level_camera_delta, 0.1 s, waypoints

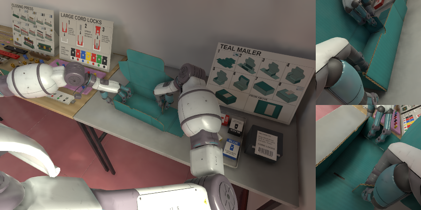R 8 702 621, 1 100 1, -89 0 46, 0, tips 21 48 152, 25 64 155, 9 56 79. L -234 714 677, 13 98 14, -98 15 -13, 51, tips 22 -29 153, 30 -85 155, 6 -114 155. Base. Camera 1548, -2 74 67, 100 3 0

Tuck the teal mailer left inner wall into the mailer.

R501510500499500499501t506534484i508464479m500500500 L501503511521540489497t499497500i500500500m500500500 B500500500
